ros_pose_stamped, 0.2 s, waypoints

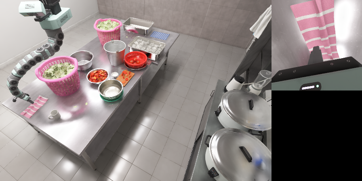R 595 -269 868, -18 11 -98, -23 -97 -7, 0. Base. Camera 1411 1103 2255, -66 -13 -74, -19 98 0
pose: {position: {x: 0.5952, y: -0.2687, z: 0.8677}, orientation: {x: -0.988, y: 0.113, z: 0.098, w: 0.044}}
gripper: {position: 0.0000}
base: {forward: 0.0000, left: 0.0000, turn_left: 0.000}

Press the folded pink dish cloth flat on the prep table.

pose: {position: {x: 0.6209, y: -0.2612, z: 0.8678}, orientation: {x: -0.991, y: 0.105, z: 0.075, w: 0.028}}
